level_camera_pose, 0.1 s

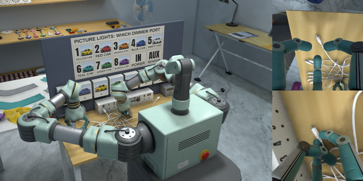R -48 906 1420, 21 86 46, -36 50 -79, 20, tips 0 27 99, 11 6 147, -13 5 148. L -292 817 1098, 0 100 0, -87 0 50, 28, tips 0 22 132, 19 -11 132, -19 -11 133. Base. Camera 924, 0 47 88, 100 0 0
R488727605521586546464550421020t500500500i500500500m500500500 L427704524500600500413500550028t500500500i500500500m500500500 B500500500

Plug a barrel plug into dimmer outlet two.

R489727604522586545463550422019t500500499i500501501m501501500 L427704524500600500414500550028
